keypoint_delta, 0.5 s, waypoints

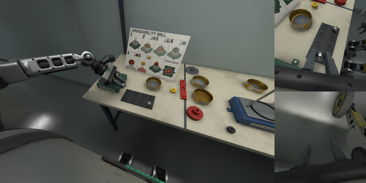R 328 785 -134, -4 98 21, -98 0 -19, 50. L -83 368 371, 69 72 -4, -14 8 -99, 24. Base. Camera 1273, 0 76 65, 100 0 0

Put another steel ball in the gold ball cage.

L365479536502497501507494485 B500500500
